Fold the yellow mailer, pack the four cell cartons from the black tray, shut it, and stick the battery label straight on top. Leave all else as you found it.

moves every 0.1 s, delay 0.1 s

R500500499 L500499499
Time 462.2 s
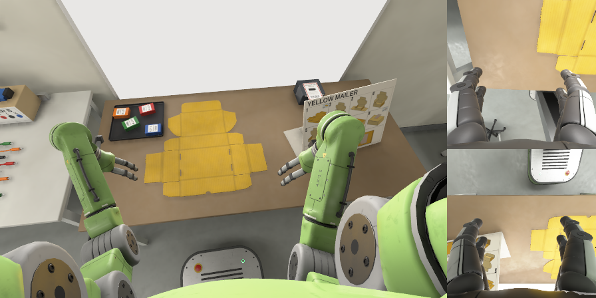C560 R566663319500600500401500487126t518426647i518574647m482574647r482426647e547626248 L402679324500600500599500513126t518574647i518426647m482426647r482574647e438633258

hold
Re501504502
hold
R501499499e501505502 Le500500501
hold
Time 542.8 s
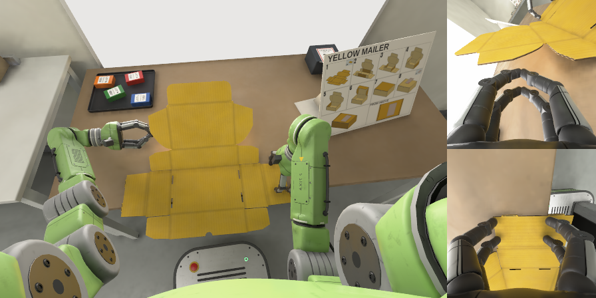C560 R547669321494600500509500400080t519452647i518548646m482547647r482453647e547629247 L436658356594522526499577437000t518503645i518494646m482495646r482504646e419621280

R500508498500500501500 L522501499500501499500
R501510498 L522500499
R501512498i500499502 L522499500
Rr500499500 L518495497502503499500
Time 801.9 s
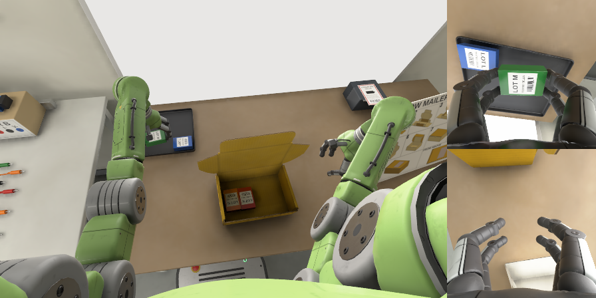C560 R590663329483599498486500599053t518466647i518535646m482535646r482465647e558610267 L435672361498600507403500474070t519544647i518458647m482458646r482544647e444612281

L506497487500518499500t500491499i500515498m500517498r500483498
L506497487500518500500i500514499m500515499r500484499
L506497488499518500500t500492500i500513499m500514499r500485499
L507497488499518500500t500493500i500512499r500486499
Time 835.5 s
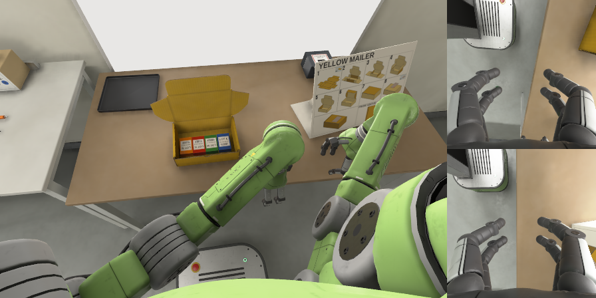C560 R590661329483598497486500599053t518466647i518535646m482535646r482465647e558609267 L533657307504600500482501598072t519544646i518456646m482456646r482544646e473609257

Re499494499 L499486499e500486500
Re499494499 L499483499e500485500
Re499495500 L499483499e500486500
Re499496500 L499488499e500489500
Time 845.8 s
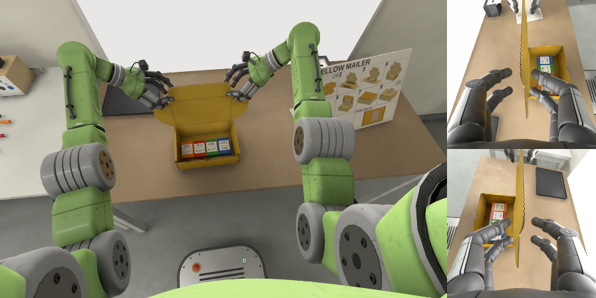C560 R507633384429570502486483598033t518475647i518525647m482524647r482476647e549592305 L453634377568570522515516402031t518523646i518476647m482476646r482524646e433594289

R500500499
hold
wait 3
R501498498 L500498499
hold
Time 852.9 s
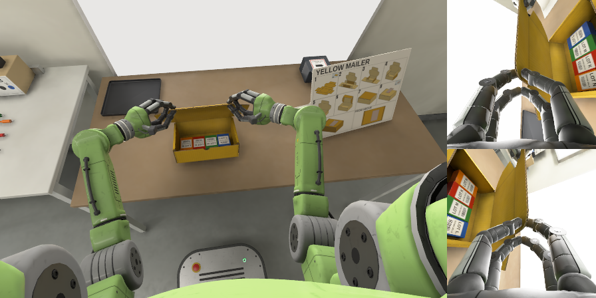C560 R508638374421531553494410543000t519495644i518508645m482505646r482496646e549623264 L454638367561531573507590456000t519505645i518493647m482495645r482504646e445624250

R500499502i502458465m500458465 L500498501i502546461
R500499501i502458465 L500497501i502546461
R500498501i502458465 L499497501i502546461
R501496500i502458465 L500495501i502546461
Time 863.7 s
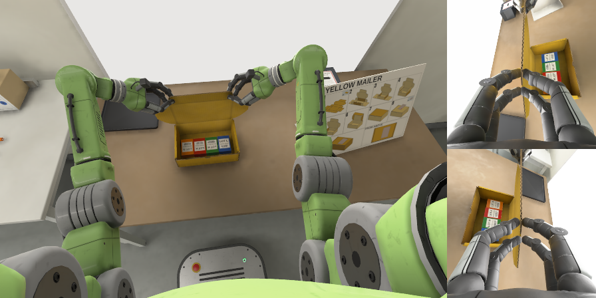C560 R508634378426565518487460591003t518490645i518509644m482508646r482492646e550604290 L454634372566565538513539409000t518506646i518495646m482495645r482504646e436606275

Rt500499500m500503500r500497500 Li502545461
Rt500499501i500502501m500505500r500495500 Li502545461
Rt500496501i500506502m500508501r500492501 Li502545461
Rt500492501i500510502m500510501r500490501 Li502544461
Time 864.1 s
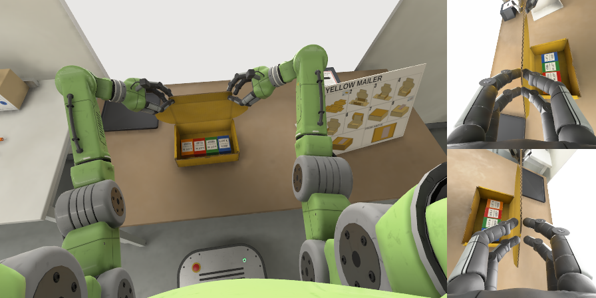C560 R508634378426565518487460591008t518487646i518511645m482512646r482488646e550604290 L454634372566565538513540409000t518506646i518495646m482495645r482504646e436606275

Ri500509501 Lt500471481i502544461
Rt500495501m500505500r500495500 Li501544461
Li501544461
Rt500499500 Li501544461
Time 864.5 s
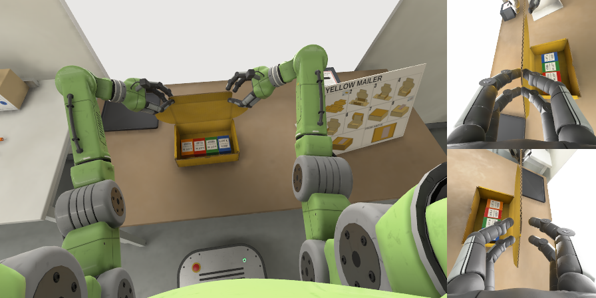C560 R508634378426565518487460591025t518479647i518520646m482521647r482479647e550604290 L454634372566565538513540409000t518506646i518495646m482495645r482504646e436606275

Li501544461
Li501544461
Li501544461
Li501544461
R502497498 Li501544461
R509492496 Li501544461
R515486494
R517484493
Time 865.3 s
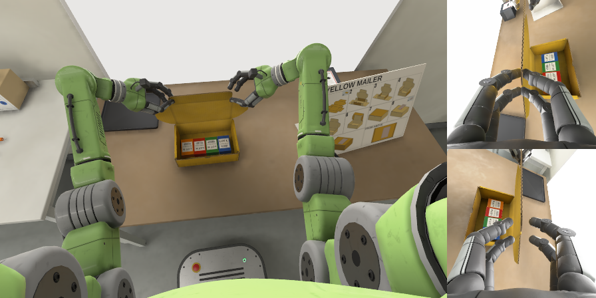C560 R512631377426565519488460591026t518479647i518521646m482521647r482479647e551603290 L454634372566565538513540409000t518506646i518495646m482495645r482504646e436606275

R517488492498500500500t500497500i500503500m500503500r500497500
R515501486493500499500
R513513479488500497500t500497500i500504500m500503500r500496500
R512519475486500497500t500497500i500504500m500503500r500496500
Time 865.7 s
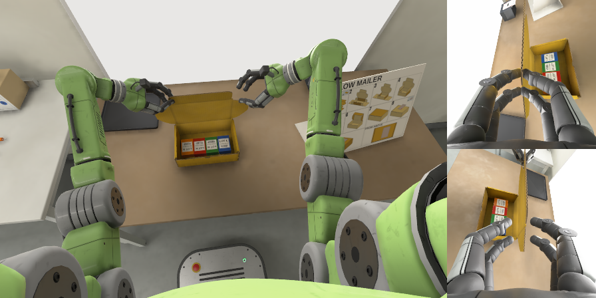C560 R518630373427567515488466593031t518476647i518523646m482524647r482477647e552601289 L454634372566565538513540409000t518506646i518495646m482495645r482504646e436606275

R509520478487500497500t500497500i500504500m500504500e502505498 Le500499501
R502525485489500498500t500495500i500505500m500505500r500496500
R497530492491500498500t500497500
R494532496492500499500t500495500i500505500m500505500r500494500
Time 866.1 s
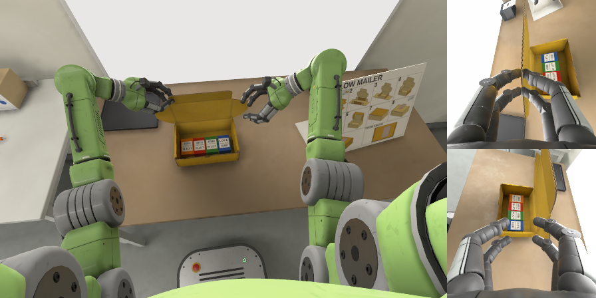C560 R520639365429571503487483598041t518472647i518528646m482528647r482472647e553602287 L454634372566565538513540409000t518506646i518495646m482495645r482504646e436605276

R494533496493500499500t500497500m500503500r500496500
R494532495494500499500t500494500i500506500m500506500r500494500
R494533496494500499500t500497500i500503500m500503500r500497500
R495536499495500499500t500495500i500505500m500505500r500495500
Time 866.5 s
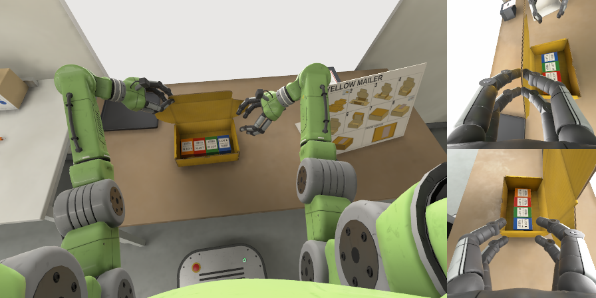C560 R518654363430571495487494599051t518466647i518533646m482533647r482467647e552606289 L454634372566565538513540409000t518506646i518495646m482495645r482504646e436605275

R496539501496500500500t500497500
R497540502497500500500t500496500i500504500m500505500r500496500
R498534502498501500500m500503500r500497500
R499520500499501500500
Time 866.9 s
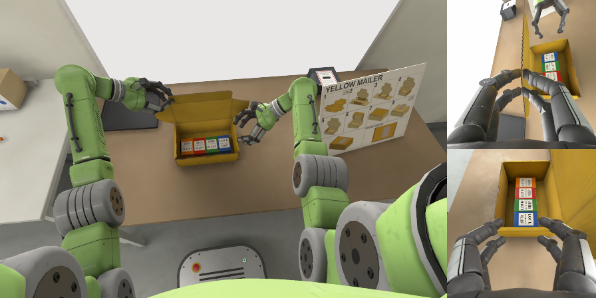C560 R516670364430571490486500599059t518462647i518537646m482538647r482462647e552610294 L454634372566565538513540409000t518506646i518495646m482495645r482504646e436605275

hold
hold
hold
R499506499
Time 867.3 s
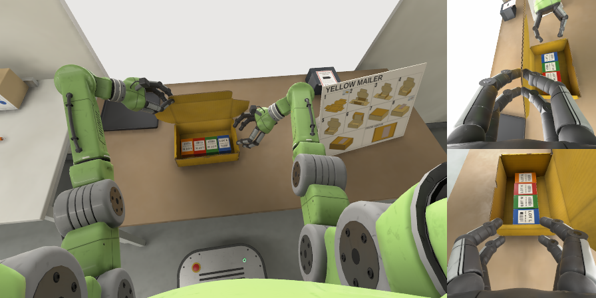C560 R516673364430571490487501599061t518461647i518538646m482538647r482461647e552612295 L454634372566565538513540409000t518506646i518495646m482495645r482504646e436605275

R499512500
R499512499
R499509499
R499507499
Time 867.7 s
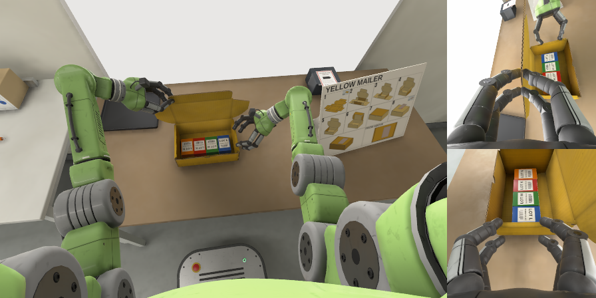C560 R516677364430571490487501599062t519461646i518538646m482538647r482461647e552613296 L454634372566565538513540409000t518506646i518495646m482495645r482504646e436605275

R499509498 Li500544462
Ri500501501
Ri500502501
hold
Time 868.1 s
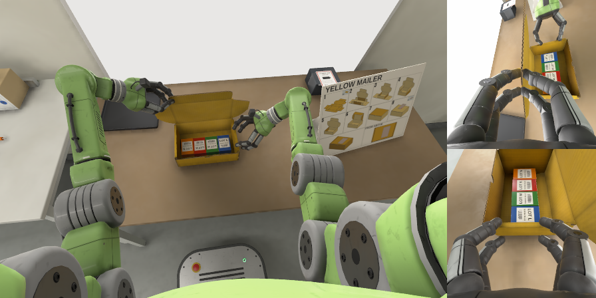C560 R516678365429570491487500599061t519460646i518537646m482538647r482461647e552614297 L454634372566565538513540409000t518506646i518495646m482495645r482504646e436605276

Ri500503501
L500500500501500500500
Rt498502500i500504502 L500501500507500501500
L500502499513500502500
L500502499516500502500
Ri500505502 L500503499517500502500
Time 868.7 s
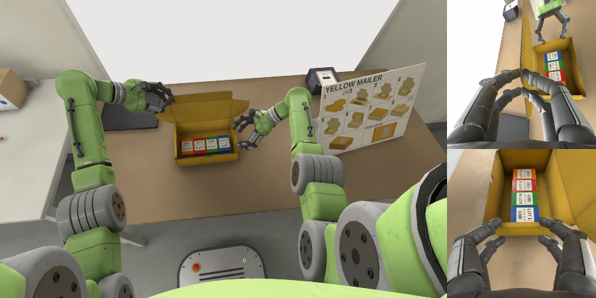C560 R516678365429570491487500599061t519460647i518537646m482538647r482461647e552614297 L454634372565561546513551415000t518506646i518494646m482495645r482504646e438609271

Rt498502500 L500504500517500503500
Ri500505501 L499504500517500503500
Rt498503500 L499505500517500503500
Ri500506501 L500505500517499502500
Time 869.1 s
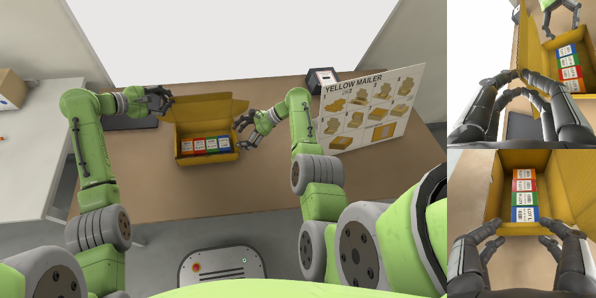C560 R516678366429570492488500599061t519461647i518538647m482538647r482461647e552614297 L453634373563550559510570429000t519506645i518494646m482495645r482504646e440616264

R500508498 L500507499517500502500
L500508498518500503500
L500509498519500503500
Ri500506501 L501511498519500503500
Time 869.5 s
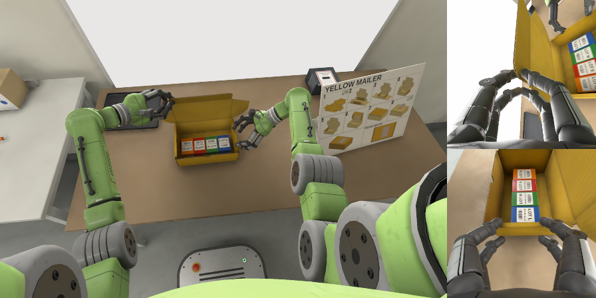C560 R516678366429570491488500599061t519461647i518538647m482538647r482461647e552614298 L453634372562538569508584447000t520505645i518493647m482495645r482504646e442620258

L500511498515499503500t498475484
L500512499510499502500
Rt497501500 L500512499508499502500
L500513499507500502500t498476485i501548460
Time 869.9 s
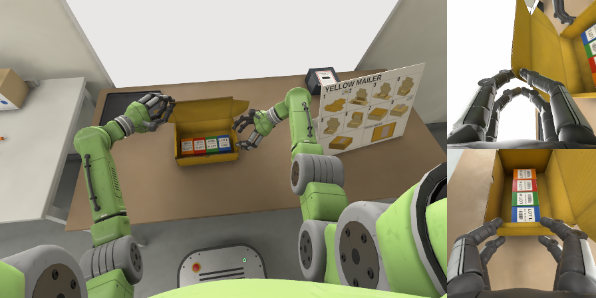C560 R515678366429570491488500599061t519462647i518539647m482538647r482461647e552614298 L454635371561522576506594468000t520503644i518491647m482495645r482504646e444626252

L500514500507500502500
L500513500507500502500
hold
hold
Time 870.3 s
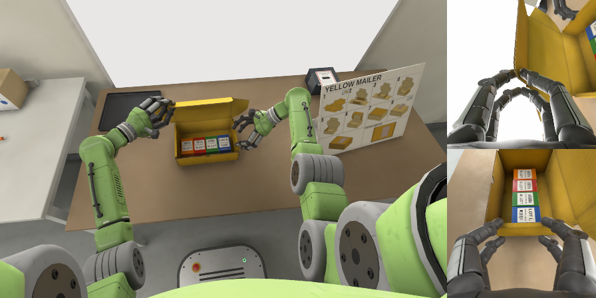C560 R515678366429570491488500599062t518462646i518540647m482538647r482461647e552614298 L454637370560516578504597477000t519503644i518492647m482495645r482504646e445628250

Rt498499501i500503501
Ri500503500 Li501548459
Rt498499500 L500506502500500501500
R500510498 L500508504504500501500
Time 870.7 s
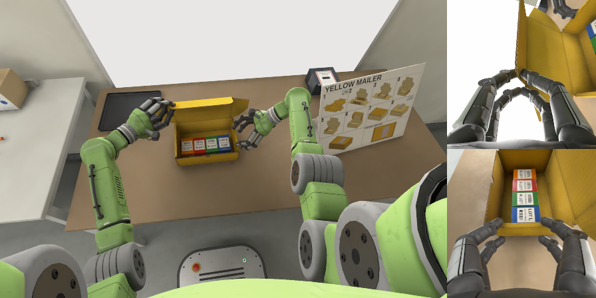C560 R516678366429570491488500599062t518462647i518540647m482538647r482461647e552614298 L454637370560515578504598479000t519504645i518492647m482495645r482504646e445628250

R501512498 L500510507507500502500
L500510508508500502500
L499510509509500502500
L499511509508500502500
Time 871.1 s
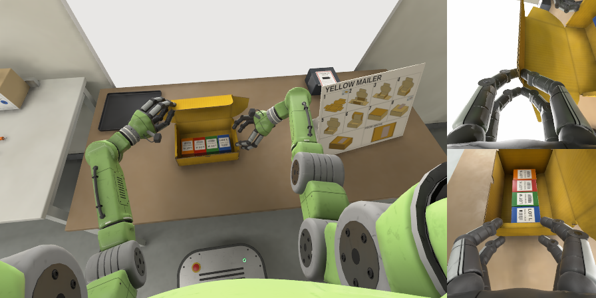C560 R516678366429570491488500599062t518461646i518539646m482538647r482461647e552614299 L454639373560506580502600491000t519504645i518492647m482495645r482504646e444631252

Rt498499501 L499512508507499502500
L499513506507499502500
L499513505506500501500t500480489i501539472m500532478r500466476
L499511504503500501500t500493497i500515493m500512494r500487494
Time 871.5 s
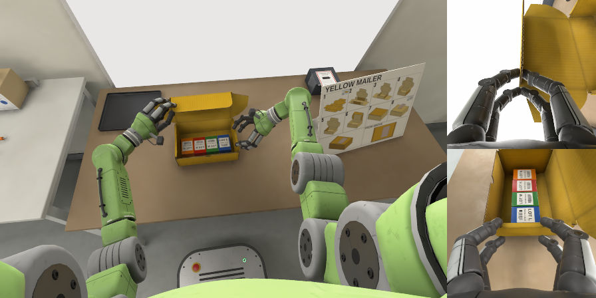C560 R516678366429570491488500599062t519461647i518539646m482538647r482461647e552614299 L453642374560499580501600501000t518505645i518493646m482495645r482504646e444632253

Ri500504501 L499509503t500500499i500500501m500500501r500500501
L499509502t500500499i500499500m500499500r500501500
Ri500504502 L500508502t500501499i500499499m500499499r500501499
L501506502t500503500i500502498m500499499r500501499
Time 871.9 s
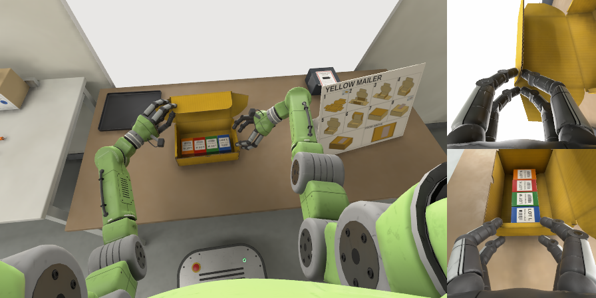C560 R516678366429570491487500599062t519461647i518539646m482538647r482461647e553614299 L453645375560498580500600503003t518505645i518486649m482492646r482506647e443633254

Rt498500500
L501506501t500508501i500500498m500493500r500509500
L501509501t501514501i500494497m500487500r500515500
Li500494497m500487501r500514501
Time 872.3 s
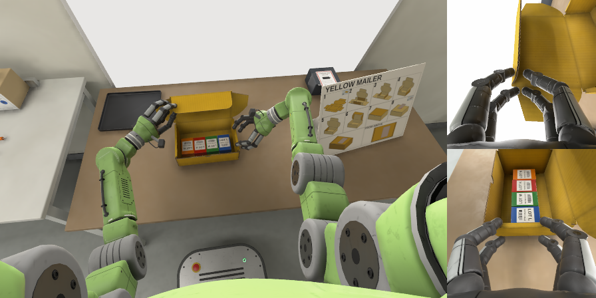C560 R516678366429570492488499599062t519461647i518539647m482538647r482461647e553614298 L453646375560498580500600502016t518512646i518480648m482488646r482511646e443633254

R500511497i500504501 L501504502t500502501i500504497m500497501r500503501
L501505501t500503500i500504497m500496500r500504500
L501508500499500500500t500504500i500504498m500496500r500505500
L500510500498500500500t500508500i500501498m500493500r500508500
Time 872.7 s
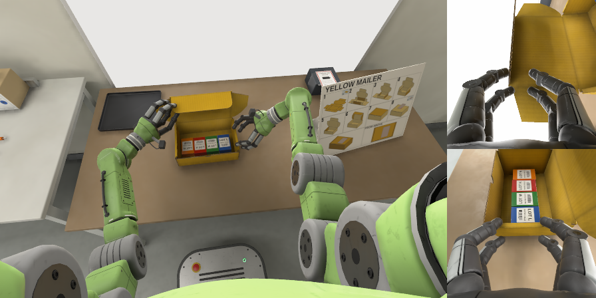C560 R516678366429570492488499599062t519461647i518539647m482538647r482461647e552614298 L453648375560498580500600502033t518521647i518472646m482479646r482520647e443634255

L500510501498500500500t500503500i500506498m500497500r500504500
L500510501498500500500t500505500i500504498m500495500r500505500
L501510500497500500500i500506499m500496500
L500510500t500504500m500496500r500504500
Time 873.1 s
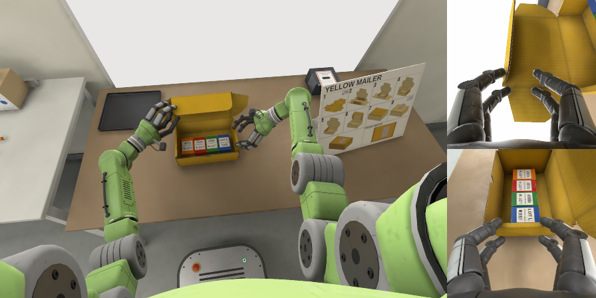C560 R516678366429570492488499599062t519461647i518539647m482538647r482461647e552614298 L453651374560500580500600500045t518527647i518466646m482473646r482527647e443634255

L500510500497500500500t500503500m500496500r500503500
Rt498499500 L500510501497500499500i500509499
L500510501497500499500i500510499
Li500511499
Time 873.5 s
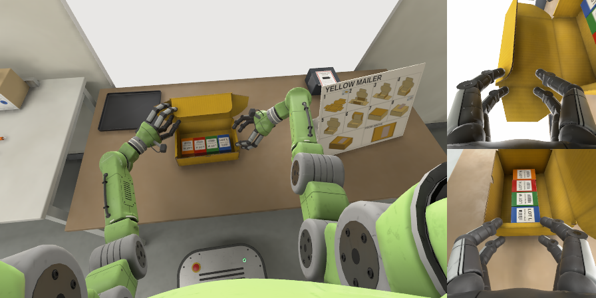C560 R516678366429570492488499599062t519461647i518539647m482538647r482461647e552614298 L453654374560502580501600497050t518531647i518464646m482469646r482530647e443634255

Li500512498
Li500514498m500501500
Li500515498
Li500515498
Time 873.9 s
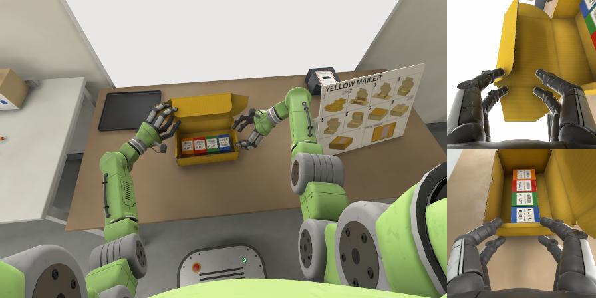C560 R516678366429570492488499599062t519461646i518539647m482538647r482461647e552614298 L453655374560502580501600496050t518531647i518464647m482468646r482531647e443634255

Rt497500500 Li500515497
Li500515497
L501504501i500515497
hold
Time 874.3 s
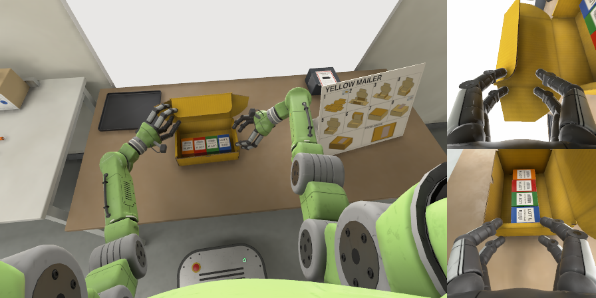C560 R516678366429570492488499599062t518461646i518539647m482538647r482461647e552614298 L453655374560502580502600496047t518531647i518468646m482469646r482531647e443634255

Ri500504500
hold
hold
hold
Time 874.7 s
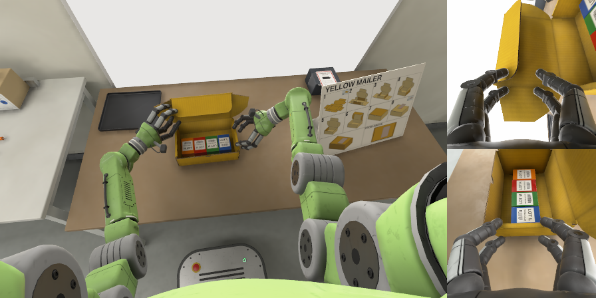C560 R516678366429570491488500599062t518461646i518539646m482538647r482461647e552614298 L453655374560502580502600496044t518531647i518471646m482469646r482531647e443634255

Rt498499501
Ri500503502 Li500510498
L501501499497499500500
L502497497496499500500i500509498
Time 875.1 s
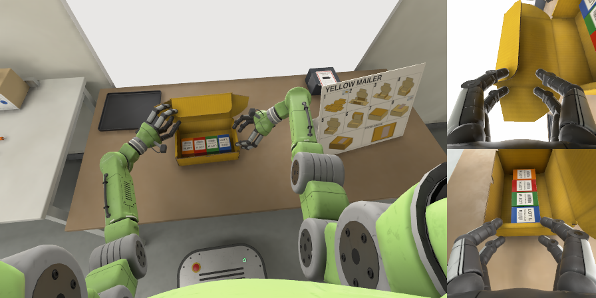C560 R516678366429570491488500599062t518461647i518539646m482538647r482461647e552614299 L453655374560502580502600496043t518531647i518471646m482469646r482531647e443634255

L502494496495500500500i500507499
L502493495495500500500i500505499
L502493495493500499500i500503500
L502493494491500499500i500502500
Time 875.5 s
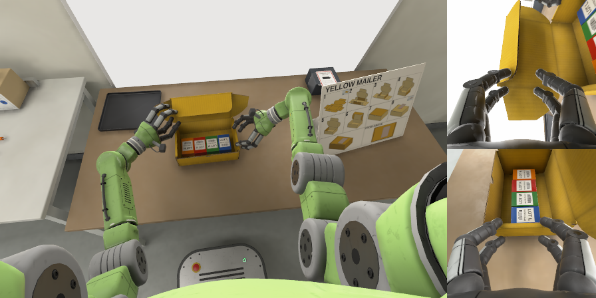C560 R516678366429570492488500599062t518461647i518539647m482538647r482461647e553614298 L454652371560509580503599487040t518531647i518475646m482469646r482531647e445633251

L502493494491501499500i500501500
Rt499500500 L502493494491501499500i500499500
L502492495490500499500i500498500
L501491496490500499500i500497501
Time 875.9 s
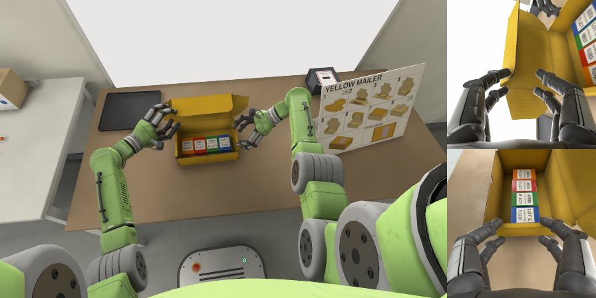C560 R516678366429570492488499599062t518461647i518539647m482538647r482461647e553614298 L454649368560518578504596474041t518531647i518474646m482469646r482531647e445631248

L501492497490500499500i500497501
L501492498491500499500
L501492498491500499500i500498500
L501491499490500498500
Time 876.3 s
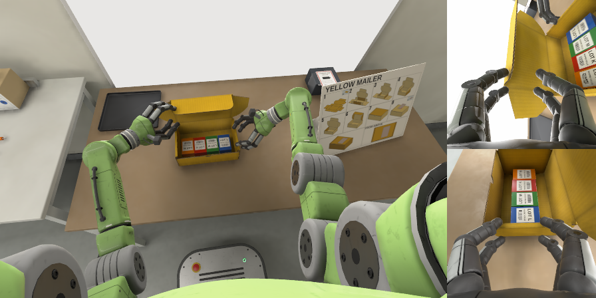C560 R516678366429570492488499599062t519461647i518539647m482538647r482461647e552614298 L455646366560527575506593463044t518531647i518471647m482469646r482531647e445628248

L500491499490500498500
Rt498500500 L499490499491501499500i500499500
L493490494489501499500
L485490488487500498500
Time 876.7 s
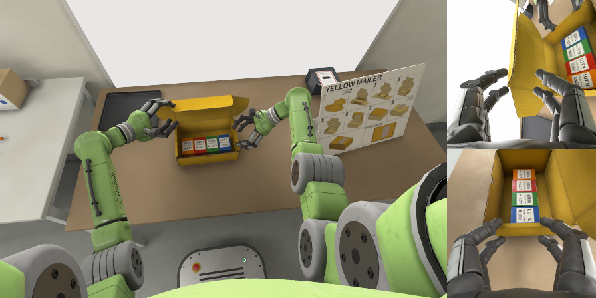C560 R516678366429570492488499599062t519461646i518539647m482538647r482461647e552614298 L454642365561536571508586450045t518531647i518469647m482469646r482531647e445625250

L480490483486500498500
L479490482486500498500
L486494487490500499500
L495498495
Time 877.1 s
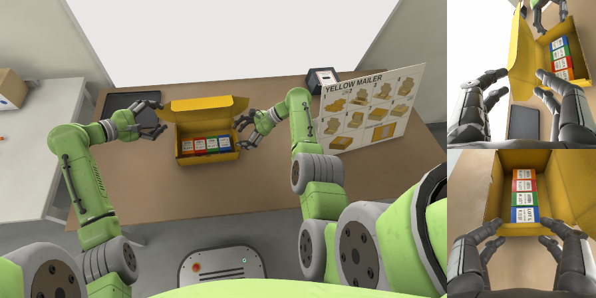C560 R516678366429570492488499599062t518461646i518539647m482538647r482461647e553614298 L445638357562547563511574434046t518531647i518469647m482469646r482531647e442620251

L500500500499501500500
hold
hold
hold
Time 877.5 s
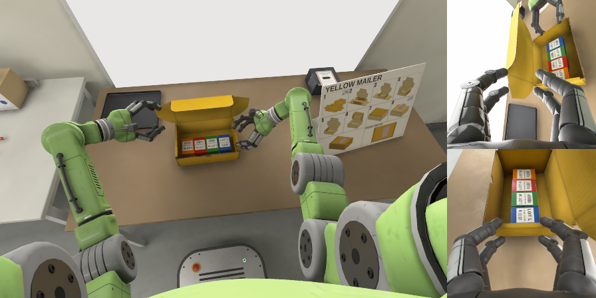C560 R516678366429570492488499599062t518461646i518539647m482538647r482461647e553614298 L445638357563548562510574433046t518531647i518469647m482469646r482531647e442620252

Rt498500501
L501501501
L501502503
Ri500503501
R500511496
Rt498500500
hold
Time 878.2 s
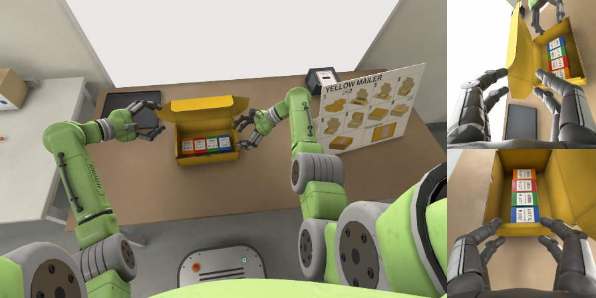C560 R516678366429570491487499599062t518461647i518539647m482538647r482461647e553614298 L445638358563548562510574433046t518531647i518469647m482469646r482531647e442620252

R500510496 L500500501499500500500i500501500r500499500
R501504496 L493500506494499499500t500499500
R501497496 L484500512488498497500m500501500
R501491497 L479500515485498496500t500496499i500505499m500506499r500494498
R501484498500500499500t500501500i500499500m500498500r500502500 L478500514484498496500t500498500i500501500m500501500r500499500
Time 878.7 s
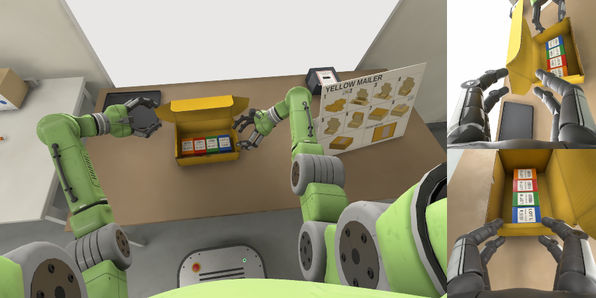C560 R516677364430570491487501599064t517462647i518542647m482538647r482461647e552613296 L441639360563553557513565425044t518530647i518470647m482470646r482530647e439618256

R503473498500506500500t501502500i500496499r500503500 L477499512484497497500t500496499i500506499m500505499r500494499
R505465497500512500500t502505500m500495500r500505500 L477498511484497497500t500500501i500500501m500500501r500501501
R506462497500515500500i500495500e500497475 L477499511484497497500
R506462499500515500500t501505500i500495500m500495500r500505500 L478499512484497497500t500500501i500499501m500500501r500501501
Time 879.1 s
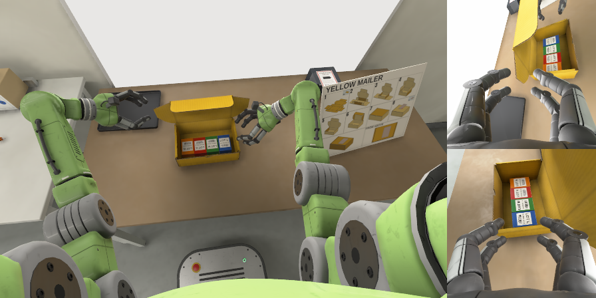C560 R518666364430571499499500600058t518465647i518539647m482535647r482465647e552611290 L431639366565561545519545413038t518527646i518473646m482473646r482526646e431610269

R512466506499512501500t500504500i500495500m500496500r500504500 L487503511484497497500t500499500
R518470512499508501500t500505500i500495500m500495500r500505500 L498507509484496497500t500497500i500502500m500502500r500498500
R522472515500505501500i500495500m500496500r500504500 L505510507484496498500t500495498i500507498m500506498r500494498
R523472514500504500500t500504500i500495500m500495500r500505500 L506510505485496498500t500497500i500503500m500503500r500497500
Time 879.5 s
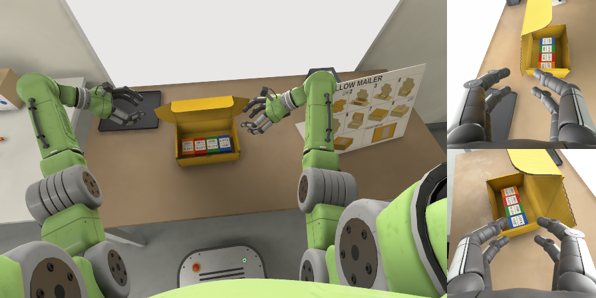C560 R523652368430571510515501599047t519470647i518533647m482530647r482470647e554609285 L427642370567567533525521406036t518526647i518474647m482474647r482526647e424602281

R519480515500501500500i500495500 L506509504485496498500t500497499i500505499m500505499r500495499
R514488518500497500500t500506498i500492498m500492498r500508498 L505509504485496498500t500500501i500499501m500499501r500501501
R511493520500495500500t500502500i500498500m500498500r500502500 L503505504490497499500i500499500r500501500
R509494521500495500500t500503499i500496499m500496499r500504499 L501502502
